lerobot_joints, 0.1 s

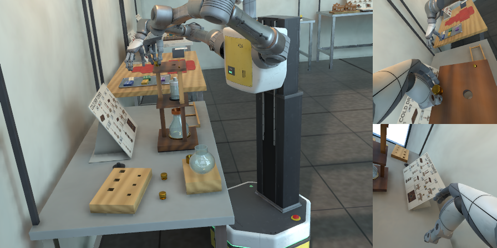R joints -35 87 50 124 99 -66 2, 441 -520 316, 0 0 -100, 92 39 0, 89, tips 10 -1 133, 26 104 135, 7 104 135, -11 44 71. L joints 116 44 -81 117 108 -45 19, 480 -125 405, -1 2 -100, -16 99 2, 29, tips 15 -28 134, 26 -72 135, 6 -72 136, -12 -46 62. Torso joints 653. Base. Camera 1100 1451 727, -40 -85 -35, -89 45 -7
{"right_j1.pos": -34.7, "right_j2.pos": 87.3, "right_j3.pos": 49.7, "right_j4.pos": 124.3, "right_j5.pos": 99.1, "right_j6.pos": -66.3, "right_j7.pos": 1.5, "right_grip.pos": 86, "right_thumb_x.pos": 10.1, "right_thumb_y.pos": -1.3, "right_thumb_z.pos": 133.4, "right_index_x.pos": 25.9, "right_index_y.pos": 103.5, "right_index_z.pos": 135.3, "right_middle_x.pos": 6.9, "right_middle_y.pos": 103.7, "right_middle_z.pos": 135.5, "right_ring_x.pos": -10.6, "right_ring_y.pos": 43.8, "right_ring_z.pos": 71.2, "left_j1.pos": 115.8, "left_j2.pos": 43.5, "left_j3.pos": -81.2, "left_j4.pos": 116.9, "left_j5.pos": 107.7, "left_j6.pos": -44.8, "left_j7.pos": 18.8, "left_grip.pos": 28, "left_thumb_x.pos": 14.8, "left_thumb_y.pos": -27.6, "left_thumb_z.pos": 134.2, "left_index_x.pos": 25.7, "left_index_y.pos": -72.4, "left_index_z.pos": 135.2, "left_middle_x.pos": 5.9, "left_middle_y.pos": -72.3, "left_middle_z.pos": 135.6, "left_ring_x.pos": -11.5, "left_ring_y.pos": -45.8, "left_ring_z.pos": 61.6, "t1.pos": 653.4, "forward.pos": 0.0, "left.pos": 0.0, "turn_left.pos": 0.0}

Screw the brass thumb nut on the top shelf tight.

{"right_j1.pos": -34.7, "right_j2.pos": 87.4, "right_j3.pos": 49.6, "right_j4.pos": 124.2, "right_j5.pos": 99.0, "right_j6.pos": -66.2, "right_j7.pos": 1.5, "right_grip.pos": 86, "right_thumb_x.pos": 10.4, "right_thumb_y.pos": -1.3, "right_thumb_z.pos": 133.4, "right_index_x.pos": 26.3, "right_index_y.pos": 103.6, "right_index_z.pos": 135.3, "right_middle_x.pos": 6.8, "right_middle_y.pos": 104.1, "right_middle_z.pos": 135.4, "right_ring_x.pos": -10.7, "right_ring_y.pos": 43.8, "right_ring_z.pos": 71.3, "left_j1.pos": 124.1, "left_j2.pos": 43.9, "left_j3.pos": -91.3, "left_j4.pos": 124.2, "left_j5.pos": 87.3, "left_j6.pos": -43.1, "left_j7.pos": 59.3, "left_grip.pos": 28, "left_thumb_x.pos": 15.1, "left_thumb_y.pos": -27.8, "left_thumb_z.pos": 134.3, "left_index_x.pos": 25.7, "left_index_y.pos": -72.5, "left_index_z.pos": 135.1, "left_middle_x.pos": 6.9, "left_middle_y.pos": -72.8, "left_middle_z.pos": 135.6, "left_ring_x.pos": -10.5, "left_ring_y.pos": -42.8, "left_ring_z.pos": 68.6, "t1.pos": 653.4, "forward.pos": -0.1, "left.pos": 0.0, "turn_left.pos": 0.0}
